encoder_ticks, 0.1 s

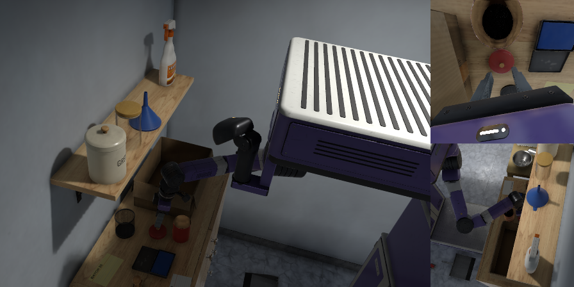R joints 75 50 -104 116 44 -88 29, 729 -40 903, 17 5 -98, -26 97 0, 45. Torso joints 580. Camera 417 908 2066, 11 -80 -59, -97 -22 13
2899,2616,864,3370,2543,1048,2376,45,580

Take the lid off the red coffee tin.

2889,2649,915,3433,2596,985,2407,54,580
